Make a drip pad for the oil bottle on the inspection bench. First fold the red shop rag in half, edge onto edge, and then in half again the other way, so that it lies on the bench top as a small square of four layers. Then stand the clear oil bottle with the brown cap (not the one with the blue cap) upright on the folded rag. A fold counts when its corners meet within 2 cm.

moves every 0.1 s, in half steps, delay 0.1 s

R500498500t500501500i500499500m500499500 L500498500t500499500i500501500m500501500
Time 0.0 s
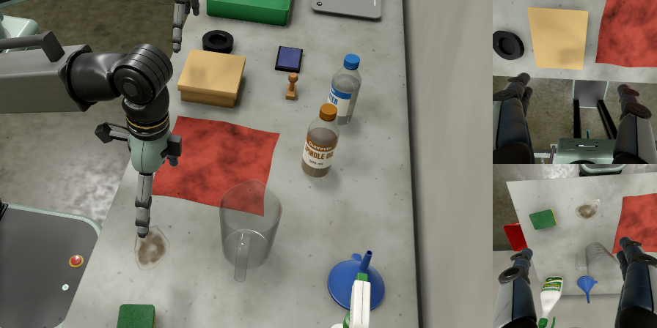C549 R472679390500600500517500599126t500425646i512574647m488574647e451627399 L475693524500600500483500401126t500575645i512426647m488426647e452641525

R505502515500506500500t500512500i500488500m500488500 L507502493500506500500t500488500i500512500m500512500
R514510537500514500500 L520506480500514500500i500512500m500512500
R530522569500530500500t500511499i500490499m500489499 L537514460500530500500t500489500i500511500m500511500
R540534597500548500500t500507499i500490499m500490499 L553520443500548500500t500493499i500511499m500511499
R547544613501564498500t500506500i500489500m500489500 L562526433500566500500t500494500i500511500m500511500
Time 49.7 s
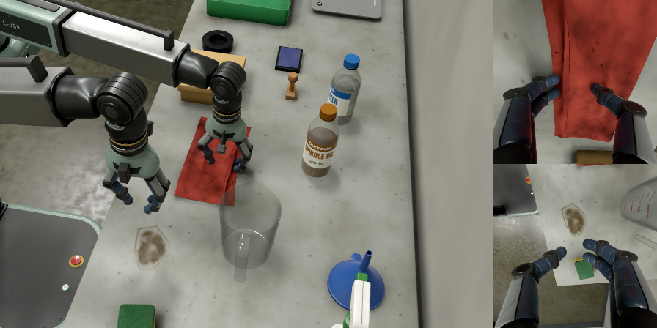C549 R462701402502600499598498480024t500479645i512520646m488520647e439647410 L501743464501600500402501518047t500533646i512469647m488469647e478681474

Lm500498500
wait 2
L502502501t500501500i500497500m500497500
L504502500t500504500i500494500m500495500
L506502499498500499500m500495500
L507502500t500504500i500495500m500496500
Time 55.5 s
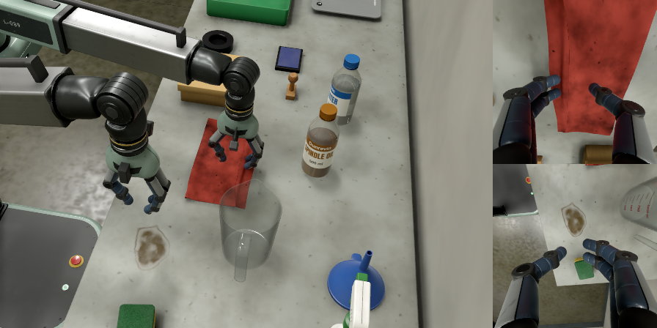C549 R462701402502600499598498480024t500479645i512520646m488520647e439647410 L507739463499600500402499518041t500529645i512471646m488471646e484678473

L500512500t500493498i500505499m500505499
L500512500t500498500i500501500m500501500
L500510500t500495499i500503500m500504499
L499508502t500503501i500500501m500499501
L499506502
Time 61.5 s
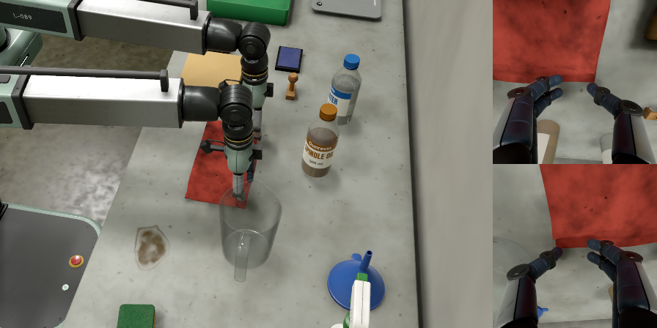C549 R511739441510599501516497599036t500473645i512526646m488526647e480677442 L519739488508600495517504598036t500527645i512474647m488474647e490677497

R501522498 L498520499
L498510499
hold
hold
hold
R499500502
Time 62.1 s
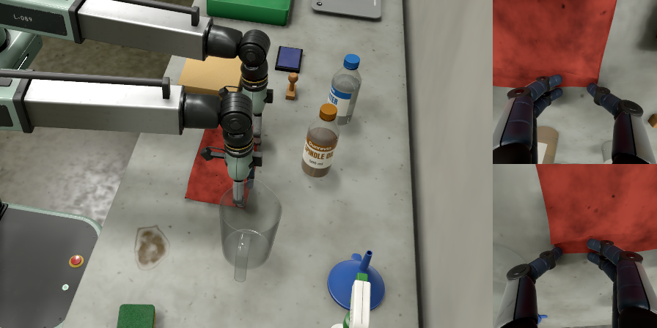C549 R512743441511599501516497599036t500473645i512526646m488526647e480682441 L519742488508600495517504598036t500527645i512474647m488474647e490681497

R500502504 L500502500
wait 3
R500504500 L498504499
R501504503t500502500i500499500m500498500 Lt500498500i500503499m500502499
Rt500506499i500496499m500495499 L498504496t500494499i500506499m500505499
R501502506t500510497i500493498m500492498 L499502494t500490498i500509498m500508498
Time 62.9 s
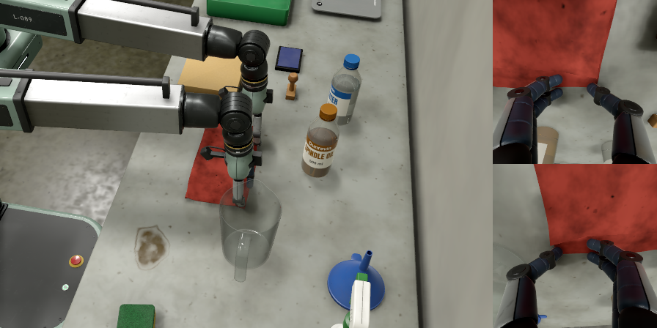C549 R511743441511599501516497599036t500473645i512526646m488526647e480682442 L519742488508600495517504598035t500527645i512474647m488474647e490682497

R500502507t500510497i500492498m500492498 L500502493t500490497i500508498m500508498
R502502508t500508498i500493499m500493498 L500502493t500492498i500508498m500508498
R500500507t500505499i500494499m500495499 L498502492t500494499i500507499m500506499
R500502507t500504500i500494500m500496500 L498500492
R500502507t500503500i500494500m500496500 L498500492t500497500i500506499m500504500
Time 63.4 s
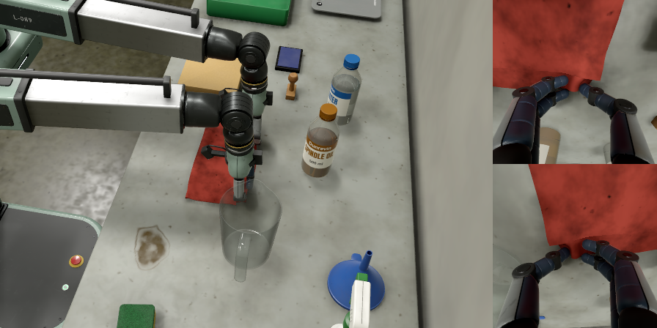C549 R512743443510599501516497599015t500485642i512518645m488516644e480682443 L519743487508600494517504598013t500514642i512483645m488485644e490682496

R502502508t500503500m500496500 L499502494t500497499i500505499m500504500
Rt500504499i500495499m500496499 L499502494t500497499i500505499m500504500
R501502506498500499500i500495499m500496499 L499502494t500497500
R501502506t500503500 L499502494i500504500m500502500
Ri500496500 Lt500498500i500504500m500502500
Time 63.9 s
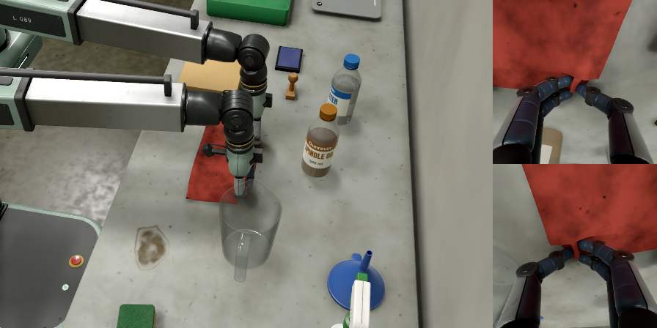C549 R512743444510599501516497599005t500490642i512513644m488511644e481682444 L519743485508600494517504598004t500510642i512489644m488490644e490682495

R501502506t500502500i500496500m500498500 L499502494t500497500i500504500m500503500
Rt500503500m500497500 L499502494
R501502506i500497500 L499502494t500497500i500504500m500503500
Rt500503499i500497500m500497500 L499502494t500497499
R501504503t500503499i500497500m500497500 Lt500496499i500504500m500503500
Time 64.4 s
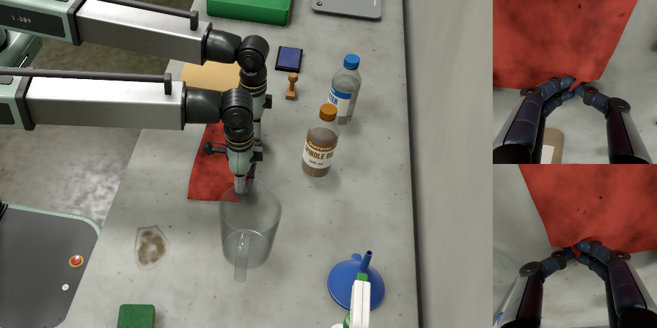C549 R512743445511599501516497599000t500493642i512509644m488508644e481682445 L519743484508600494517504598000t500508642i512492644m488493644e490682494

Ri500497500 L499504497
R500502500t500503499m500497499 Lt500496499i500504500
Rm500497499 Lt500495498m500502499
Rt500504499i500497500 Li500504499
Lt500495498
Rm500497499
Rm500496499
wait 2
R500484500t500505498i500496499 L498486499
R498464499 L498464499
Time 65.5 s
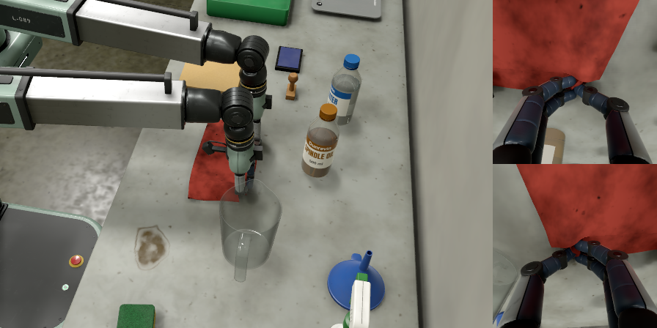C549 R512743446511599501516497599000t500493643i512507644m488507645e481682446 L519743484508600494517504598000t500507643i512493644m488496644e490682494

R496434500499500494500 L496434500499500494500
R492410502499500487500 L493410500499500487500i500505499
R489394502498500480500m500495498 L489396502497500479500t500495498
R489390502496500476500 L489392502496500473500
R490390501495502471500t500502500i500498500m500498500 L489390502495500471500m500502500
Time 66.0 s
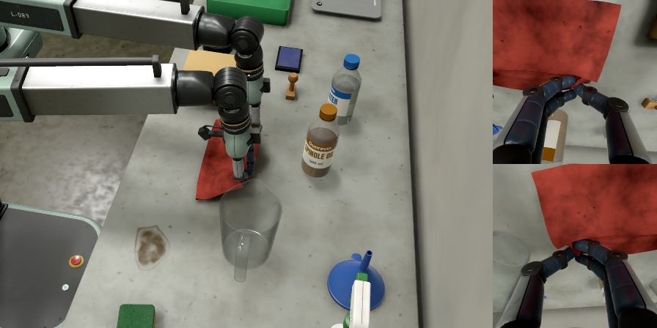C549 R511729446518598500516497599000t500493643i512507645m488507645e477672446 L518729484515599493518504598000t500507643i512493645m488496644e486672494

R490390501494502468500t500499501i500500501m500500501 L490390501494500468500i500506498
R490390501494500465500 L490390501494500465500
R490390501493500467500t500501500i500498499m500499499 L490390501494500465500t500494498m500502499
R492392502494500468500i500498499m500498499 L492390502494500465500
R493392503494500468500 L492390502494500465500m500502499
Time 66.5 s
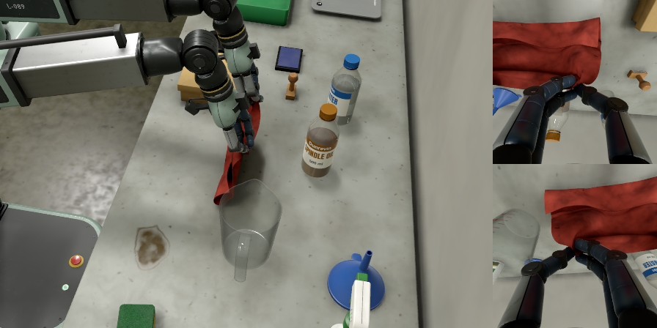C549 R510707446539592496516498599000t500493644i512508646m488507646e463657448 L517707484537592489519504598000t500506643i512493646m488497644e472657497

R494392501496500469500 L494392501494498468500i500507497
R497390501495500471500 L497392501495498471500t500494497
R500390500496500476500 L500392500496500476500
R503394499496500483500 L503394499497500482500
R503410499498500489500 L503408499498500489500
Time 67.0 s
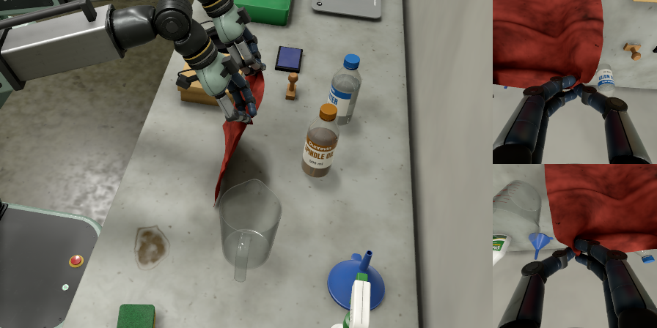C549 R510685446556583493516498599000t500493644i512508646m488507646e453644450 L516685484554583487519504598000t500506644i512493646m488497644e461644499

R503430499 L503428499m500502499
R503456499 L503456499
hold
hold
hold
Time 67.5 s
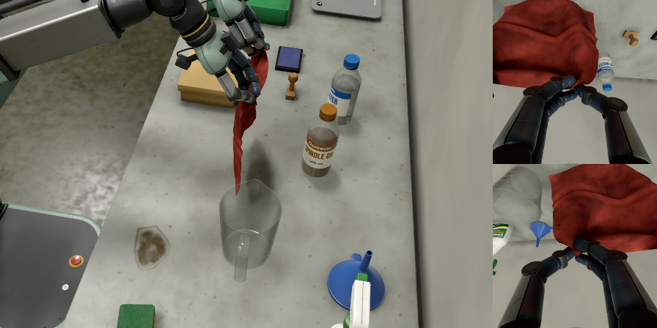C549 R511674446559581493516498599000t500493644i512508646m488507646e452634450 L517674484557581486519504598000t500506644i512493646m488497644e460634499

hold
hold
hold
hold
hold
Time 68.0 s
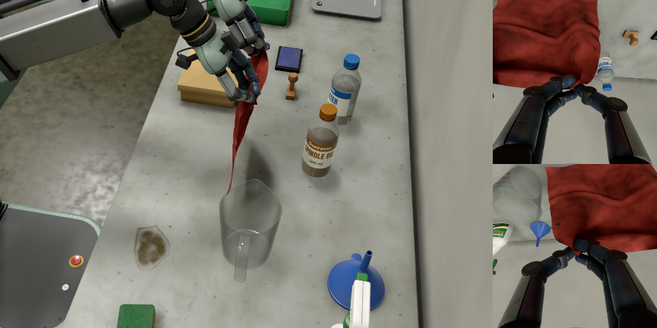C549 R511674446559581493516498599000t500493644i512508646m488507646e452634450 L517674484557581486519504598000t500506644i512493646m488497644e460634499

hold
hold
hold
hold
hold
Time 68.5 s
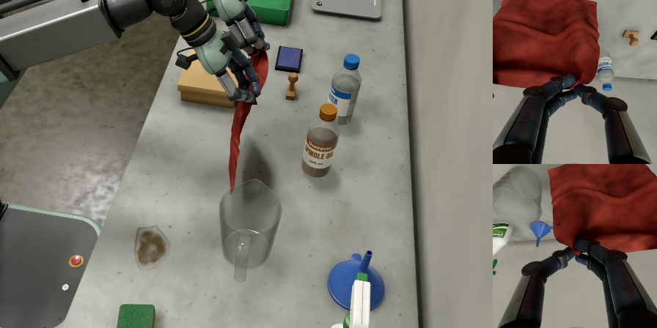C549 R511674446559581493516498599000t500493644i512508646m488507646e452634450 L517674484557581486519504598000t500506644i512493646m488497644e460634499

hold
hold
hold
hold
hold
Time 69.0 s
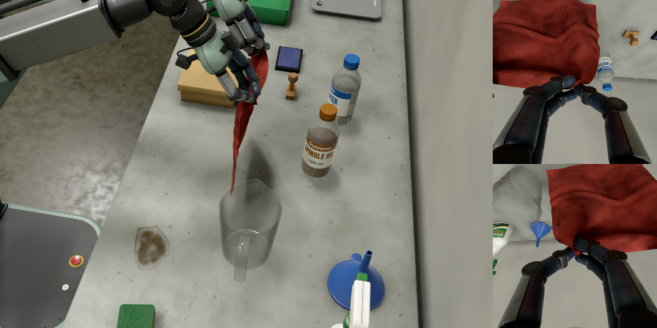C549 R511674446559581493516498599000t500493644i512508646m488507646e452634450 L517674484557581486519504598000t500506644i512493646m488497644e460634499

hold
hold
hold
hold
hold
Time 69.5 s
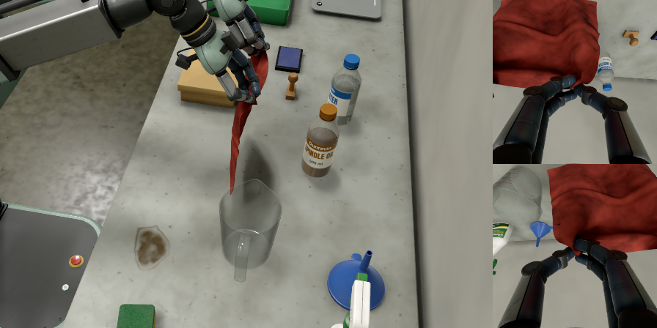C549 R511674446559581493516498599000t500493644i512508646m488507646e452634450 L517674484557581486519504598000t500506644i512493646m488497644e460634499

hold
hold
hold
hold
hold
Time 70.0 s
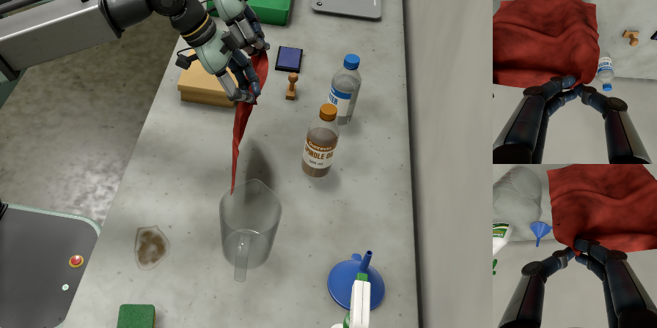C549 R511674446559581493516498599000t500493644i512508646m488507646e452634450 L517674484557581486519504598000t500506644i512493646m488497644e460634499

hold
hold
hold
hold
hold
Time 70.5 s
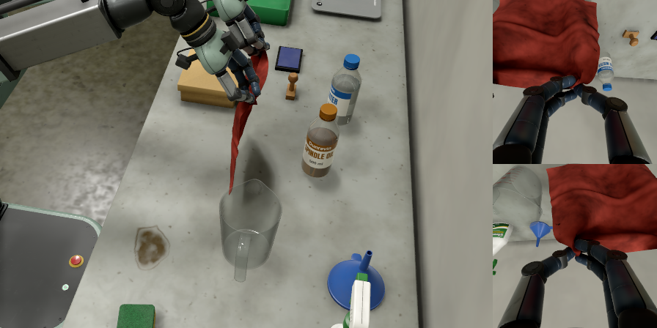C549 R511674446559581493516498599000t500493644i512508646m488507646e452634450 L517674484557581486519504598000t500506644i512493646m488497644e460634499

hold
hold
hold
R501498498 L503498499
R517502496 L518502497
R535506494 L537506495
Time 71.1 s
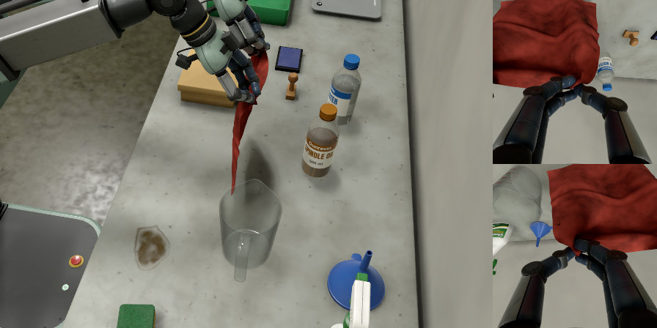C549 R511674446559581493516498599000t500493644i512508646m488507646e452634450 L517674484557581486519504598000t500506644i512493646m488497644e460634499

R550514492 L552514493
R550520492502502501500 L550520492
R515530498 L515530498501500503500
R471536505502500504500 L472536506
R422544514500500507500 L423544513501500506500
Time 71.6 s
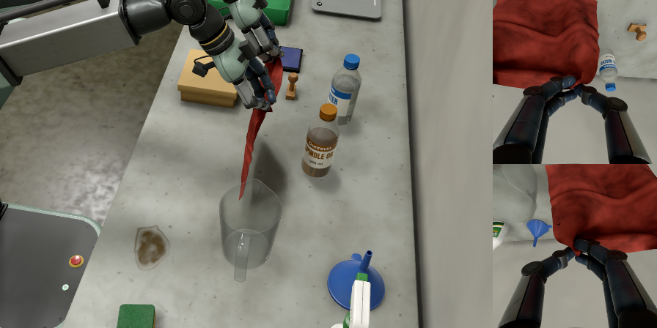C549 R518678445558581493516497599000t500493644i512508646m488507646e459636449 L525678483557581486519504598000t500506644i512493646m488497644e467636497

R388548519501500510500 L388548519502500508500
R372556523501500513500 L370556522503500514500
R367562522504500517500 L366562524504500517500
R375572522503500521500 L376572520503500521500
R387582521504500524500 L388582519504500524500
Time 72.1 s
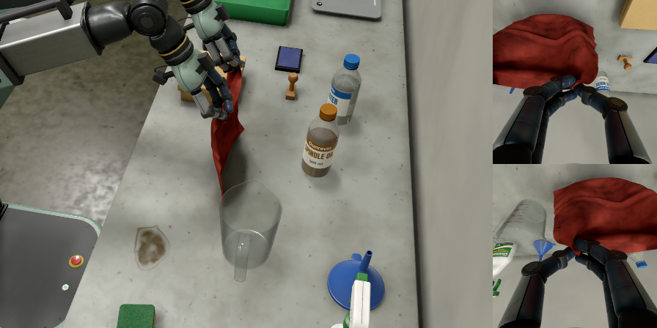C549 R496689449552585494516497599000t500493644i512508646m488507646e443644451 L502689487551585487518504598000t500506644i512493646m488497644e451644501

R407588516506500525500t500503499i500497499m500497499 L407588516504500527500
R426588512506500525500t500504499i500496499m500496499 L425588514504500527500
R445582508504500524500t500501500i500498500m500498500 L444582509504500524500
R462572507503498521500 L462572507503500521500
R478554505503498518500t500502499i500497499 L476554504504500517500
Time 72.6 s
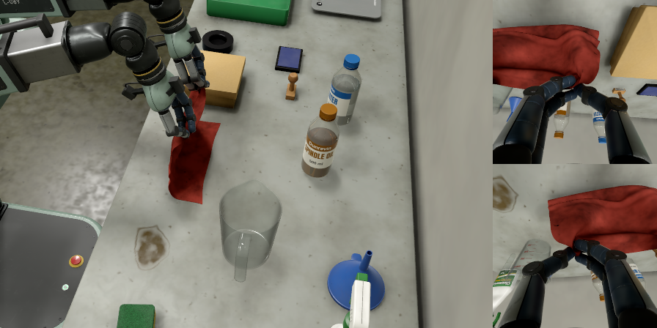C549 R479707451537593496517497599000t500493644i512508646m488507646e432655452 L485707490536593490518504598000t500506644i512493646m488497644e440655503

R489536502 L489536502502500511500
R494518501 L496520500
hold
R498502499501500503500 L498502499501500503500
hold
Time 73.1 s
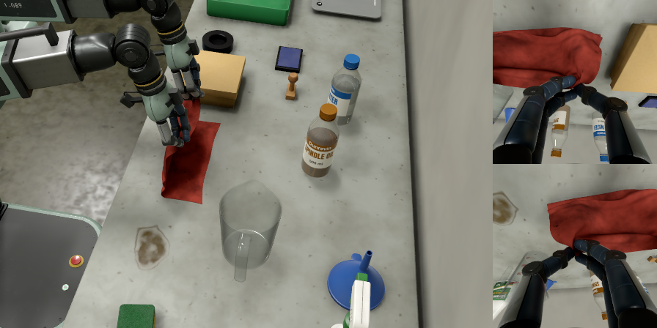C549 R477713452531595498516497599000t500493644i512507646m488507646e433660452 L483713490530595491518504598000t500506644i512493646m488497644e441660503

L500498500
hold
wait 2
R500510500 L500508500
R503522499 L501520498
R506538499501500503500 L504538498501500503500
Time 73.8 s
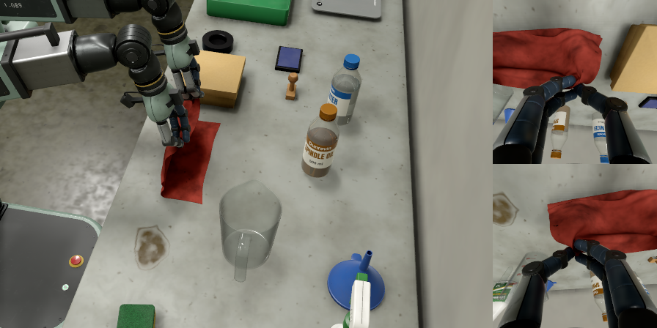C549 R477713452531595498516497599000t500493644i512507646m488507646e433660452 L483713490530595491517504598000t500506644i512493646m488497644e442660502

R509548496501500506500 L508548495500500507500
R515554495502500508500 L513556494501500510500
R520556494501500510500 L518556495501500510500
R524556492501500513500 L522556495502502511500
R529556492501500513500 L525554494502502511500
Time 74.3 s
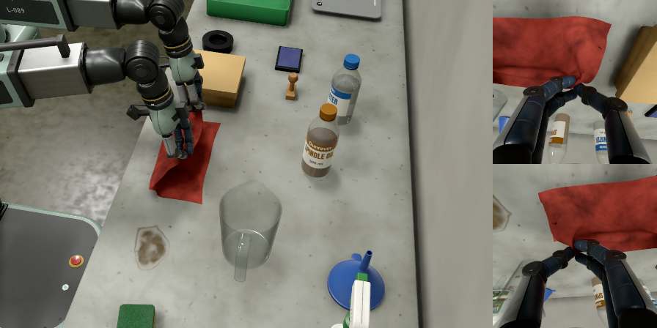C549 R479723451527596498516497599000t500493644i512507646m488507646e437667451 L485723489525596491517504598000t500506643i512493646m488497644e446667501

R531554492501500513500 L529554492501500513500
R531552492502500511500 L529552492501500513500
R533552490502500511500 L531552492502500511500
R531550492502500511500 L530550493502500511500
R526542493 L525542494502500508500
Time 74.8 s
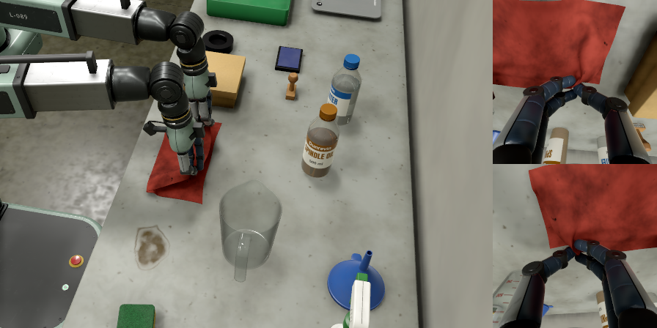C549 R484734450519598500516497599000t500493644i512507646m488507646e448675449 L490734488517598493517504598000t500506643i512493646m488497644e456675499

R519532496501500506500 L517532496
R511518498 L508518498
hold
hold
hold
